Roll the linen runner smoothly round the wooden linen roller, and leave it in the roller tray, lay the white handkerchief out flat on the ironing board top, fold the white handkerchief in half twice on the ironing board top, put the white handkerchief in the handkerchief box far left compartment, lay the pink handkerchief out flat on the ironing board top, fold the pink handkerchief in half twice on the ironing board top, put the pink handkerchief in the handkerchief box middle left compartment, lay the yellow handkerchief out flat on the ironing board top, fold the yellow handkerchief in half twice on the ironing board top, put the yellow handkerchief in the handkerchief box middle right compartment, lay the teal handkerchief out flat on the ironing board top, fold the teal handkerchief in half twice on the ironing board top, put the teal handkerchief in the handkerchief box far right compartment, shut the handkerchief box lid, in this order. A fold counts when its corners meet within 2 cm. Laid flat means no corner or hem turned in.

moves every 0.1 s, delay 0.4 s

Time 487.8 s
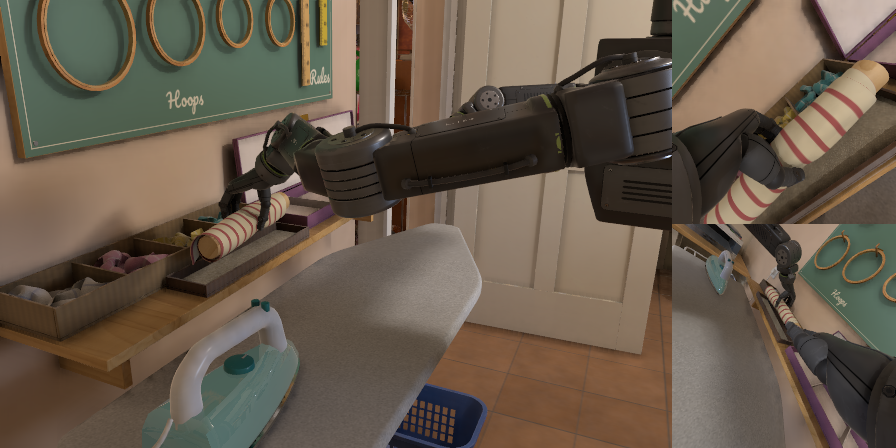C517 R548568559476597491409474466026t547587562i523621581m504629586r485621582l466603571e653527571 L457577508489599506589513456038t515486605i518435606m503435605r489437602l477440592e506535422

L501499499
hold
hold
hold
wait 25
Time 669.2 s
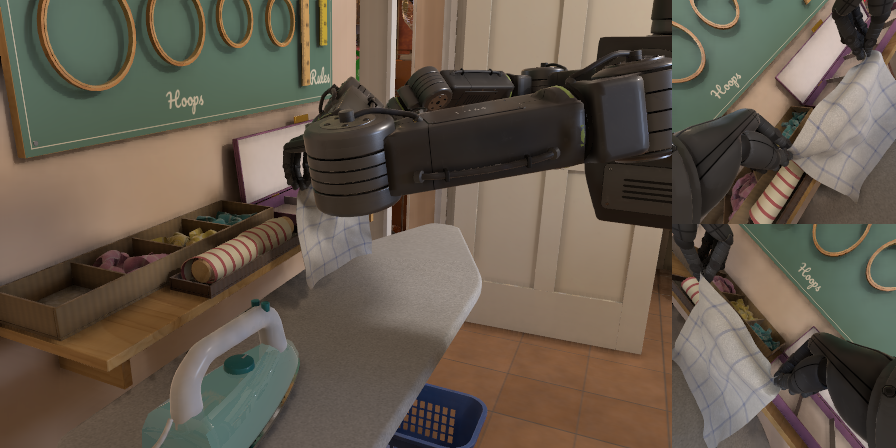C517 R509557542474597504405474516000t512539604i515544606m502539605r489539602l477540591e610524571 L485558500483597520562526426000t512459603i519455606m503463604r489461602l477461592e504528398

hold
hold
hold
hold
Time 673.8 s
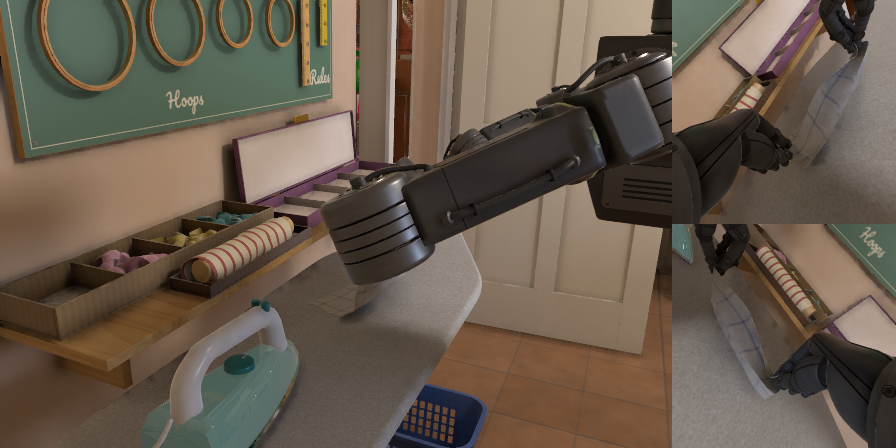C517 R537591527492600501401492509000t512539604i515544606m502539605r489539602l477540591e622535571 L512591484495600507557508418000t512459603i519455606m503463604r489461602l477461592e509543388

R515501493 L511502496499502499500
R509501496500500499500
hold
R502501499
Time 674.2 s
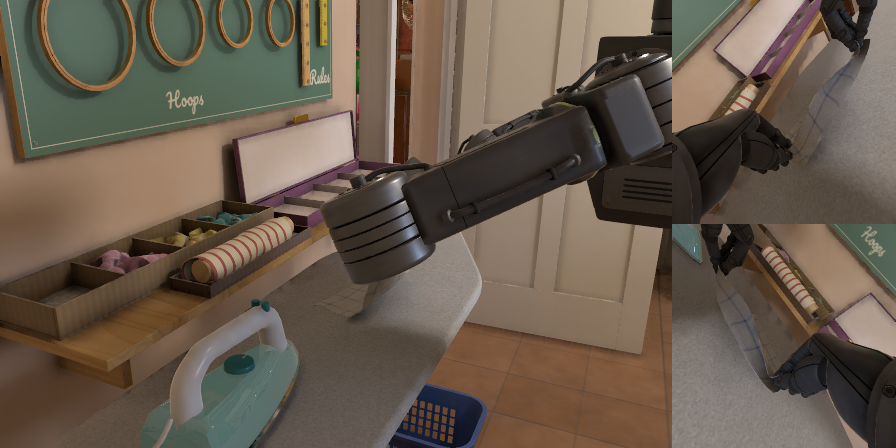C517 R543592525493600500401493510000t512539604i515544606m502539605r489539602l477540591e626536572 L516591483496600505555506417000t512459603i519455606m503463604r489461602l477461592e509542388

hold
hold
R497503503500501498500 L497503506498501499500
R493506508500502496500 L492506514496501498500
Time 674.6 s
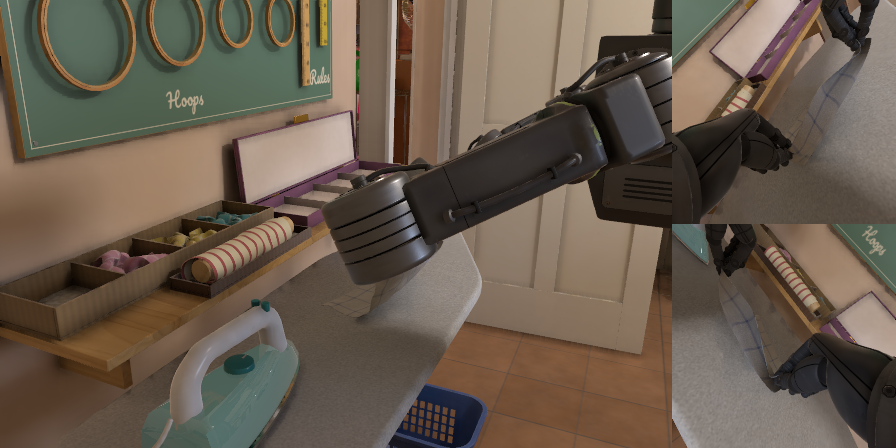C517 R547592523494600500401494510000t512539604i515544606m502539605r489539602l477540591e628536572 L519592482497600504554505416000t512459603i519455606m503463604r489461602l477461592e510542388

R489509512500503494500 L487509519495502497500
R487511515500504494500 L484510521495502497500
R487512515500504494500 L484511520495502497500
R487513515500504494500 L485511519495502497500
R487513514499504493500 L486512517495502497500
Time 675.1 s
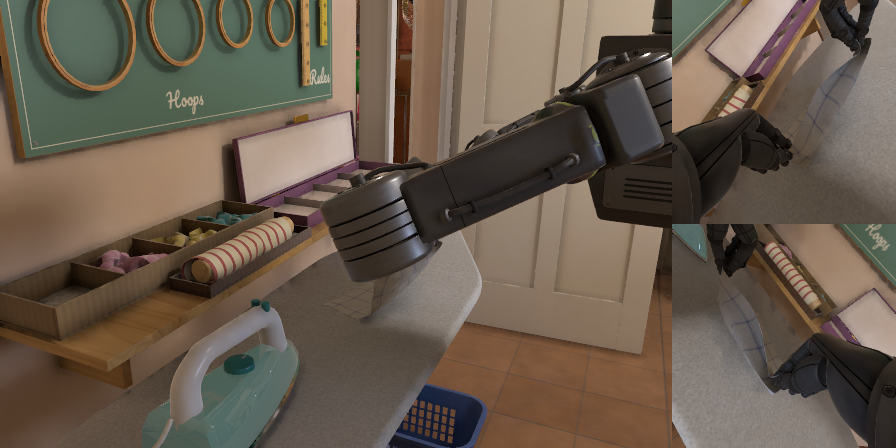C517 R546593524497600500401497512000t512539604i515544606m502539605r489539602l477540591e627536572 L517593484498600502553503415000t512459603i519455606m503463604r489461602l477461592e509542389

R486514513499504493500 L485513515494501497500
R486515512499504493500t503521490 L485515514494501497500
R486516512499504493500 L485516514494500497500
R486517511499503493500 L486517514494500497500
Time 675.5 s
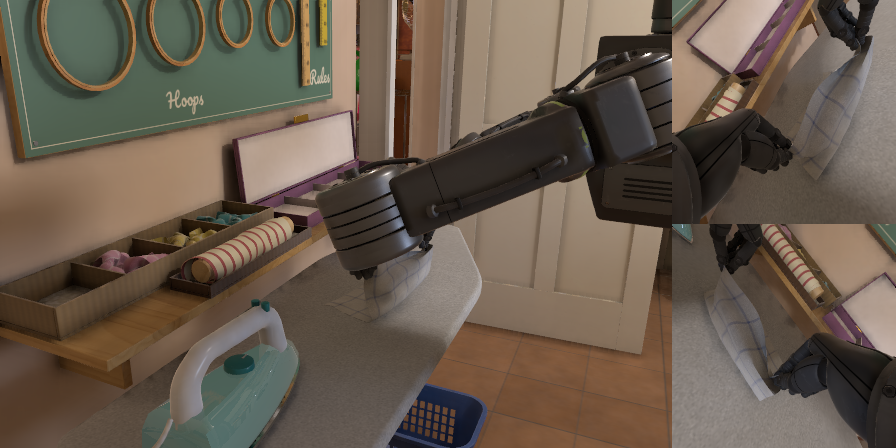C517 R542597529504600499401504516000t512539604i515545606m502539605r489539602l477540591e623536571 L512596490502600496551496414000t512459603i519455606m503463604r489461602l477461592e508542397

R486518511499503493500e481501496 L486517514494500497500
R486518511499503493500i501484493 L486517514494500496500e500500526
R486517511499503493500 L486517514494500496500
R486516511499503494500 L487517513494500497500
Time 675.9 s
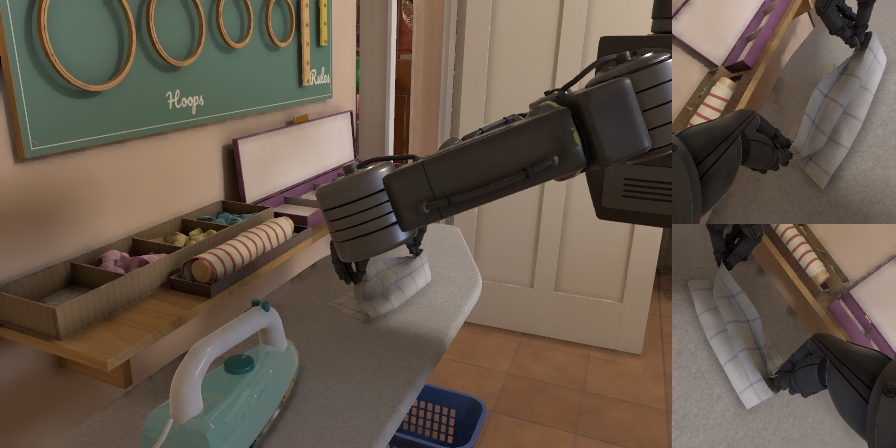C517 R538601533511599498403512520000t512539604i515545606m502539605r489539602l477540591e618537570 L508600494506599490550488414000t512458603i519455606m503463604r489461602l477461592e507543404

R487516511499503494500 L488517512494500497500
R487516510499503494500 L488517512494500498500
R487516510499503494500 L488517512495500497500
R487516509498502494500 L488517511495500497500
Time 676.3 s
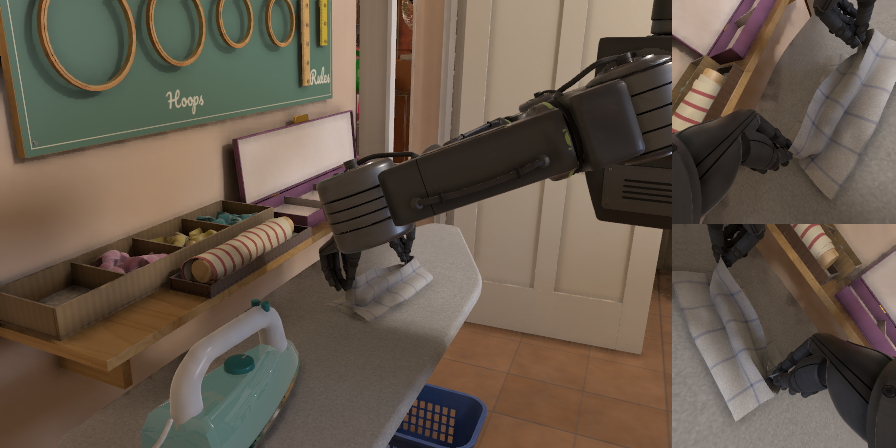C517 R533606537519598496405520522000t514540604i519545606m502538605r489539602l477540591e612538569 L503606499510598483549480415000t512458603i519455606m503463604r489461602l477461592e507543411

R488515510498502494500 L487516509495500497500
R492511507 L491512506
L495507503
hold
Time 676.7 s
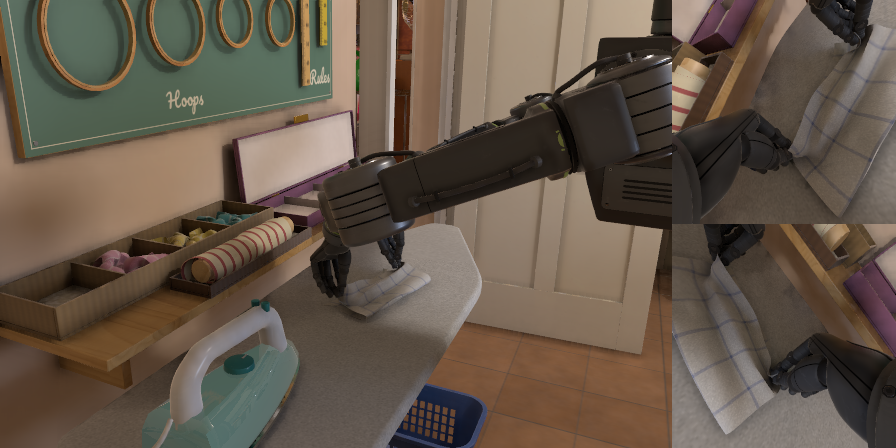C517 R529611540526596493407526525000t514540604i519545606m502538605r489539602l477540591e607539567 L500611502513596477548473417000t512458603i519455606m503463604r489461602l477461592e509544419

R500501500
hold
hold
hold
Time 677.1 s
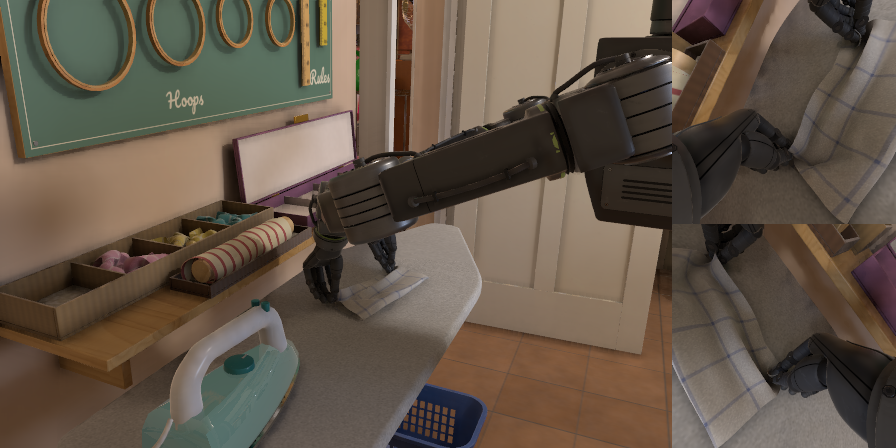C517 R527614542530595491408531526000t515540604i519545606m502538605r489539602l477540591e603541565 L497614505516595473548469418000t512458603i519455606m503463604r489461602l477461592e511545425

hold
hold
hold
L499500496
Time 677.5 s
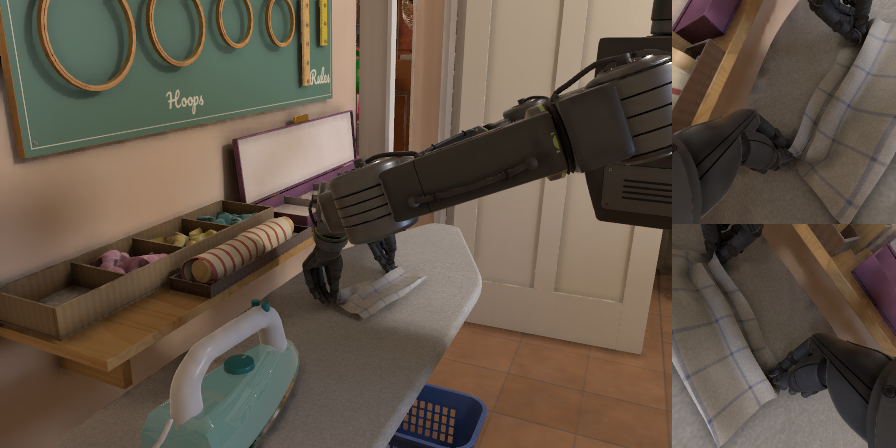C517 R527615542530595492408531526000t515540604i519545606m502538605r489539602l477540591e602541564 L497614505516595473548469418000t512458603i519455606m503463604r489461602l477461592e511546425

Rt501520490 L498499494
Rt500514493i497489495m502497497r500502500l500502501 L498499494t502489495i497512495m500500499r500498501l499497500
Rt499501498i498496498m501503499r500506500l500506501 Lt501501500i498504498m500494501r500494501l499495500
Rt498492500i499502499m501508500r500508500l500507500 Lt501510501i499497499m500490501r500492500l500491500
Rt498490501i500502499m500508500r500507500l500507500 Lt501512502r500492500l500493500
Rt498491501m500508500l500504499 Lt501513503m500492502r500495500
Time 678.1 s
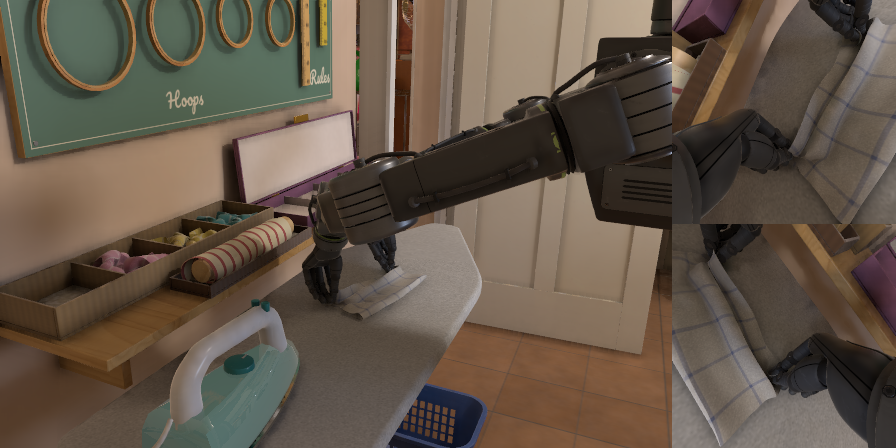C517 R527615542530595492408531526000t515540604i519545606m502538605r489539602l477540591e602541564 L496614504516595473548469418000t512458603i519455606m503463604r489461602l477461592e510545424

Rm500504500l500503500 Lt501510502i500500499l500497500
Rt500499500m500501500 Lt500502500
Rt500499500i500502500m500501500r500503500l500503500 Lt500501500i500498500m500498500r500498500l500497500
R500500500 L500500500m500498500
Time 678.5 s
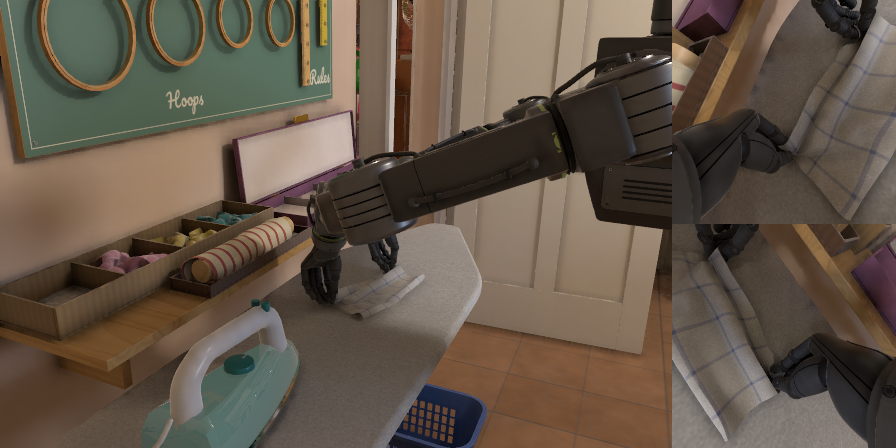C517 R527615542530595492408531526000t513534604i518547605m503545605r489546602l477547592e602541564 L496614503516595473548469418000t512463603i518452606m503457604r489454602l477453592e510545423

R499500501t500498500i500503500m500503500r500504500l500504500 L499500500t500502500i500497500m500497500r500497500l500497500
R498500501 Lm500497500l500497500
R498501501t500497500i500503500m500502500r500503500l500503500 L498500500r500498500
R498501500t500497500i500503500m500502500r500503500l500503500 L498501500t500503500i500497500m500497500r500497500l500497500
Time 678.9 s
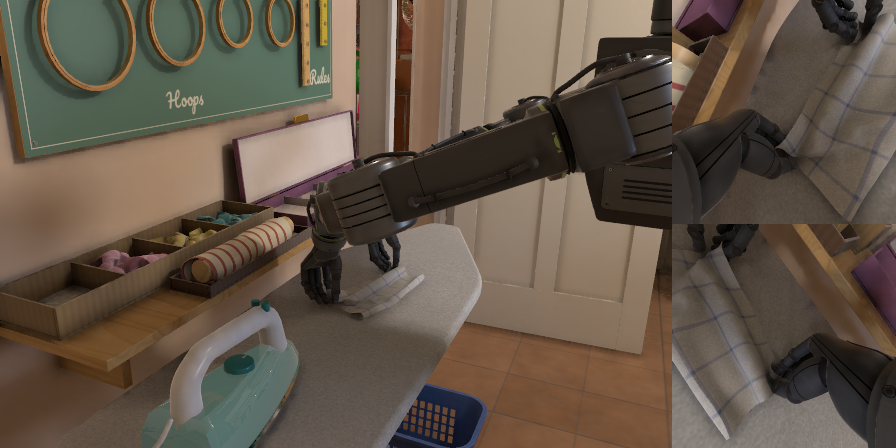C517 R527615542530595492408531526007t512529604i518548605m503549605r489548602l477550592e602541564 L496614503516595473548469418007t513471605i518451605m503452605r489451602l477450592e510545423

R498501500m500502500 L498501500
R497500502t500498500i500502500m500502500l500502500 L496500500m500497500r500497500l500498500
R496500505t501498500i500502500m500502500r500502500l500502500 L494499500t500502500i500498500l500498500
R494500508 L491499500
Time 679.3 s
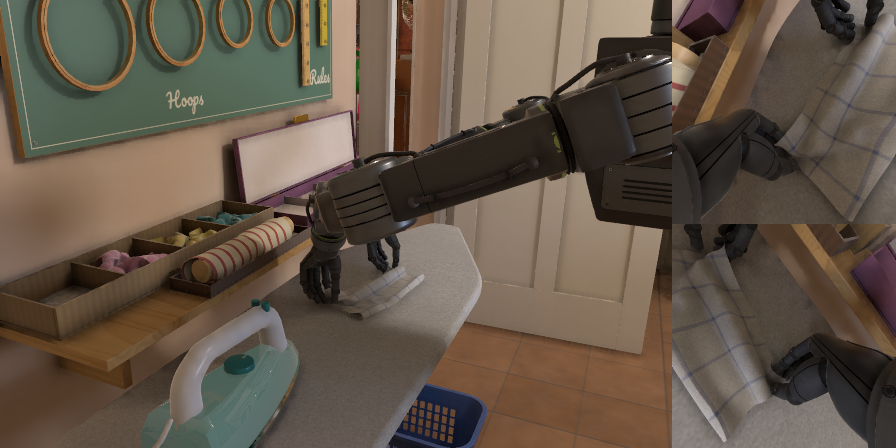C517 R526614543530595491408531526012t512527604i518551605m503552605r489552602l477554592e602541564 L495614503516595473548469418012t513473605i518449605m503449605r489449602l477446592e510545424

R493500511t500498500i500502500m500502500l500502500 L488499500t500502500i500498500m500498500r500498500l500498500
R493500513 L487500499
R494500514t500498500m500502500r500501500 L486500498t500502500
R496500513t500499500i500501500l500501500 L487500497i500499500m500499500l500499500
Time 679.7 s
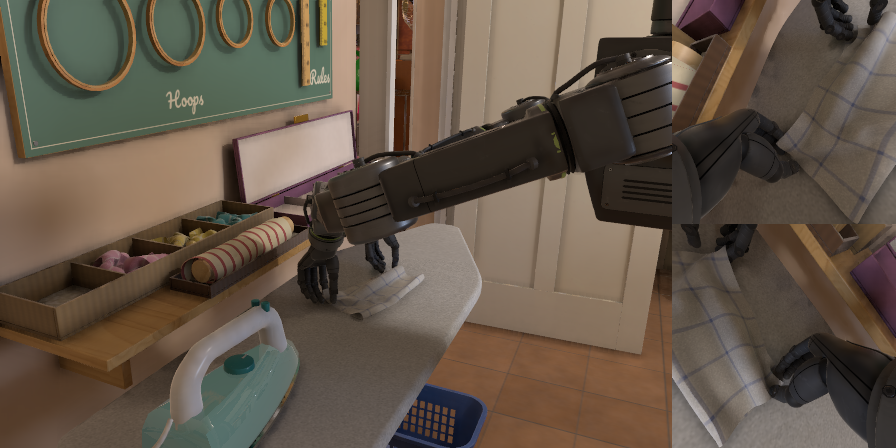C517 R525615543530595492408531526017t512525604i518554605m503554605r489555602l477556592e601541564 L494614503516595473548469418017t513475605i518446605m503446605r489445602l477444592e510545424

R499499512501499501500 L489499496
R503497511501494504500 L492498494503501502500
R506495511501489507500 L494496492506502504500
R509491511500484510500 L496492490509502505500
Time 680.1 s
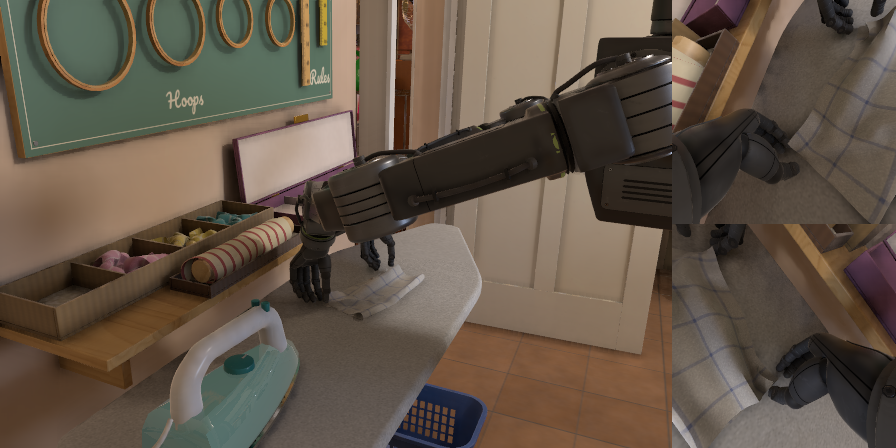C517 R523614547530595491408531526021t512523604i518556605m503556605r489556602l477558592e600541563 L490613504516595473548469418021t512477605i518444605m503444605r489443602l477442592e510545425

R510488511500481511500e526491513 L498488490510503506500e492495472
R511484513500480512500e528488513 L499484489510503506500
R512480514500480512500 L499481488510503505500
R513477515500480512500 L499477488511503505500
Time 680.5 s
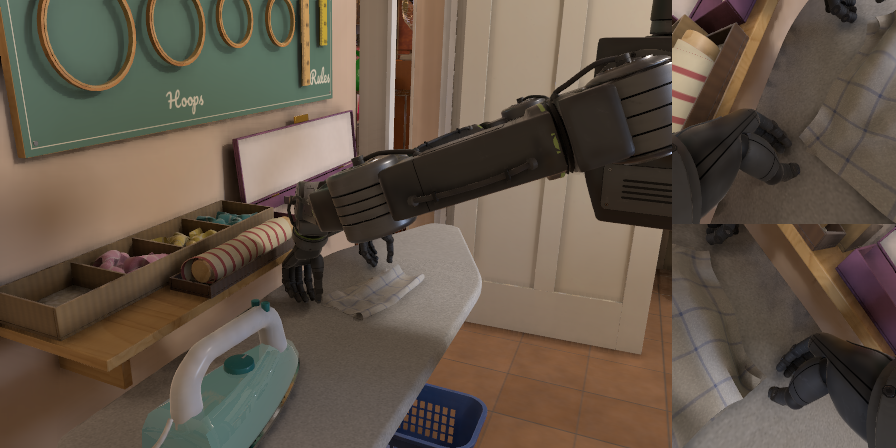C517 R523614551527596493407528522022t512522604i518557605m503557605r489557602l477559592e602540565 L487613502514596475548471417022t512478605i518443605m503443605r489443602l477441592e510545423

R515474515500480512500 L500475487511503505500
R516472515500480512500 L501473486511503505500
R517471515499481512500 L502474486510503505500
R513478511499486509500 L501481490
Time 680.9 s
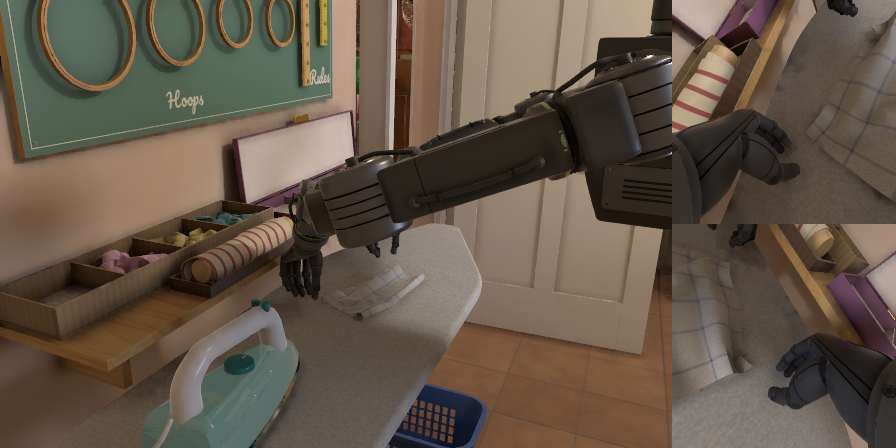C517 R525609555517599498401517502022t512522604i518557605m503557605r489557602l477559592e610537568 L486609500507599485546483413022t512478605i518443605m503443605r489443602l477441592e508543414

R508487507 L501489494504502502500
L501496497502501501500
hold
hold
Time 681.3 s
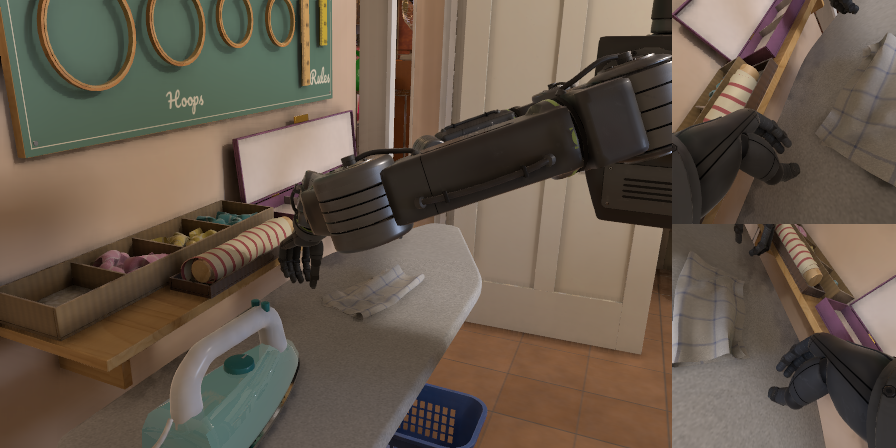C517 R529601560504600500402504481022t512522604i518557605m503557605r489557602l477559592e621533572 L486601496501600496544496410022t512478605i518443605m503443605r489443602l477441592e506541404

hold
L507501511503500501500
L512503523505500502500
L516505531508500503500
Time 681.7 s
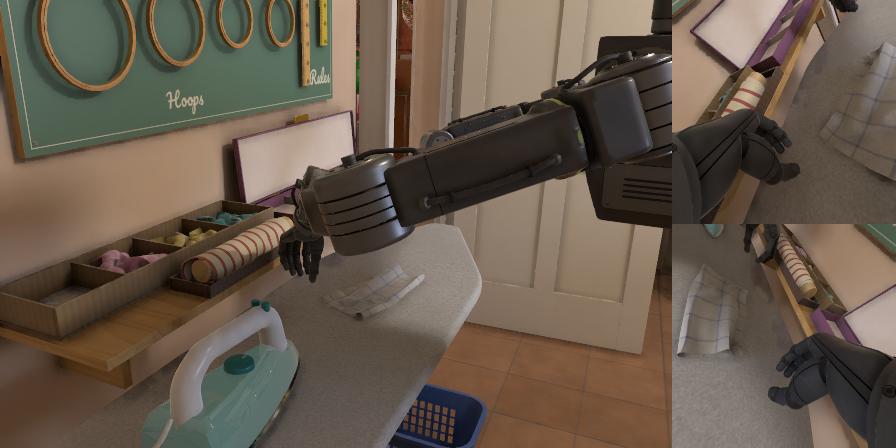C517 R531598562499600500403499474022t512522604i518557605m503557605r489557602l477559592e624532572 L486598495499600500543500410022t512478605i518443605m503443605r489443602l477441592e506540401

L516507533508500504500
L515510530509500504500
L514512527509500504500
L512515521510500504500
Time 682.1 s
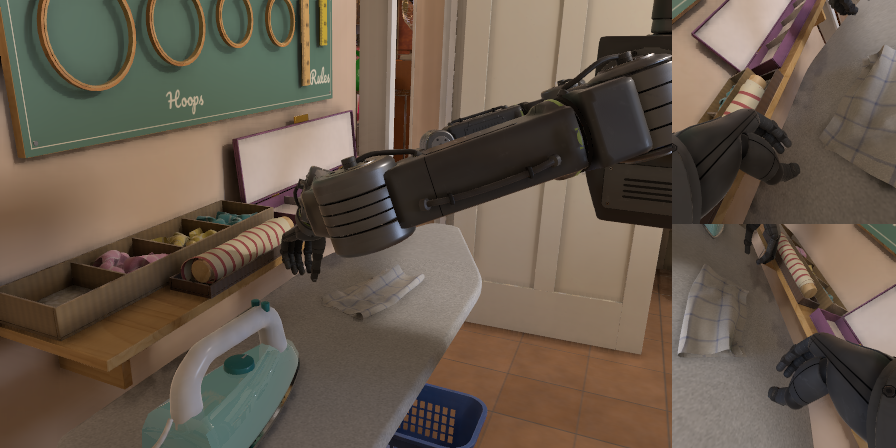C517 R531598561499600500403499474022t512522604i518557605m503557605r489557602l477559592e624532572 L487598497499600502543502410022t512478605i518443605m503443605r489443602l477441592e507541402

L510516517510500504500
L507517512510500505500
L505519508509500504500
L504524504
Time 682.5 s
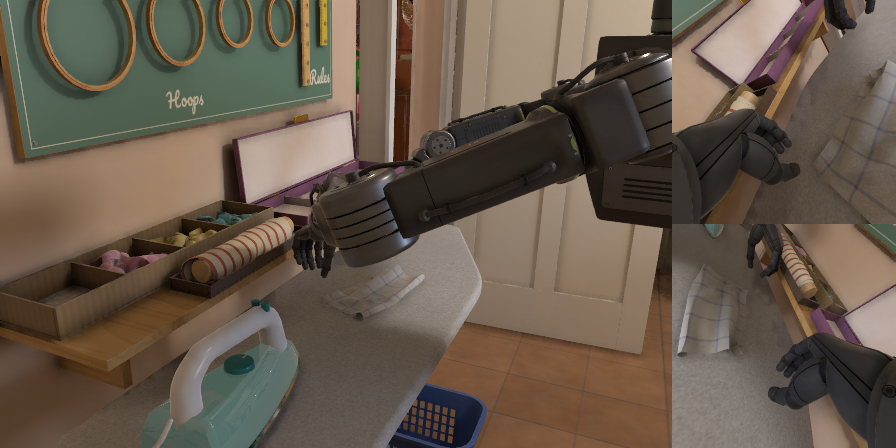C517 R531598562500600500403499474022t512522604i518557605m503557605r489557602l477559592e624532572 L491600507495599510543511410022t512478605i518443605m503443605r489443602l477441592e509546408

L503527502504500502500e509516503
L502522500
hold
L501506499
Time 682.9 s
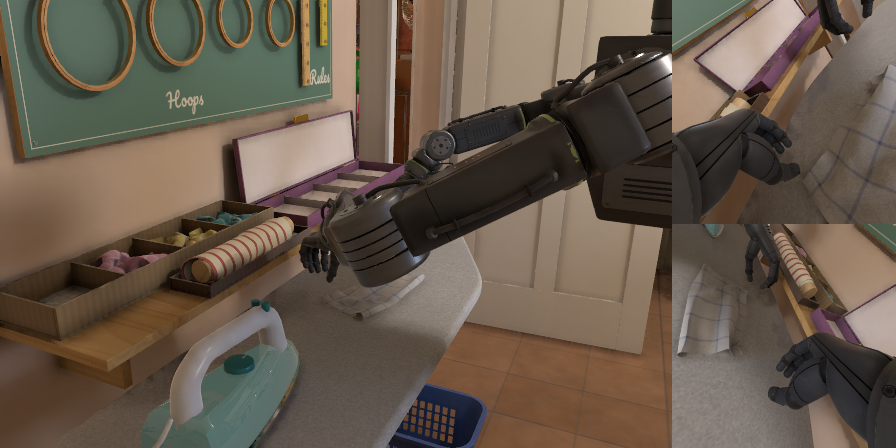C517 R531598562500600500403499474022t512522604i518557605m503557605r489557602l477559592e624532572 L493605512491598520542522412022t512478605i518443605m503443605r489443602l477441592e512553409

hold
hold
hold
hold
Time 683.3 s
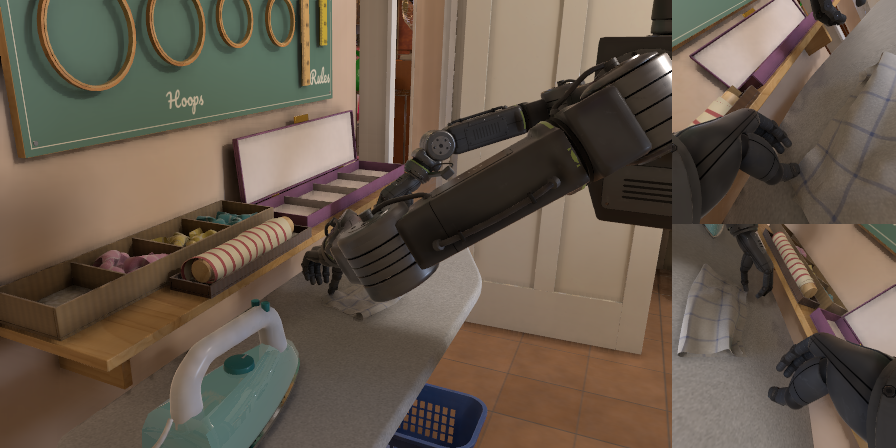C517 R531598562500600500403499474022t512522604i518557605m503557605r489557602l477559592e624532572 L494612513489597523542526413022t512478605i518443605m503443605r489443602l477441592e514557410

hold
hold
L500500499
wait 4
L501502499
hold
L501503499
hold
L500502499
